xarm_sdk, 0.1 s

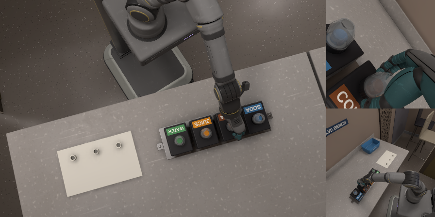R 546 45 85, -2 0 -100, 100 -10 -2, 46, tips 13 10 105, 18 69 105, 4 69 105. Base. Camera 484 -203 1094, -11 8 -99, 54 84 0
arm.set_servo_cartesian([546.3, 44.8, 85.3, -178.9, 0.1, 84.5])
arm.set_gripper_position(489)
arm.move_thumb(13.1, 9.8, 104.7)
arm.move_index(17.7, 68.6, 105.3)
arm.move_middle(3.6, 69.0, 105.5)
base.move(0.0, 0.0, 0.0)

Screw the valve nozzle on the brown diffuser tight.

arm.set_servo_cartesian([546.1, 45.5, 88.2, -179.5, 0.1, 107.9])
arm.set_gripper_position(487)
arm.move_thumb(13.1, 10.0, 104.7)
arm.move_index(17.7, 68.4, 105.3)
arm.move_middle(3.6, 69.1, 105.4)
base.move(-0.2, 0.0, 0.0)
